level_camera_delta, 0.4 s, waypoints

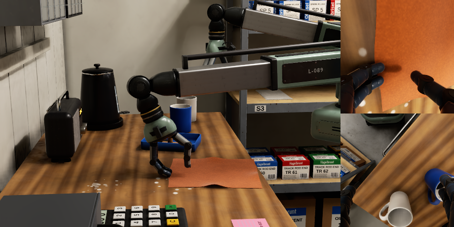R 168 302 1889, 0 100 0, -67 0 -74, 126, tips 0 -75 146, 12 74 147, -12 74 147. L 12 457 1343, 41 91 -4, 91 -41 -8, 41, tips 0 30 146, 12 -28 147, -12 -29 147. Camera 1365, 0 22 97, 100 1 0

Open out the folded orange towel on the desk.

R480511449495513503479t500514500i500485500m500485500 L516477485509498506553t500522500i500469498m500472500
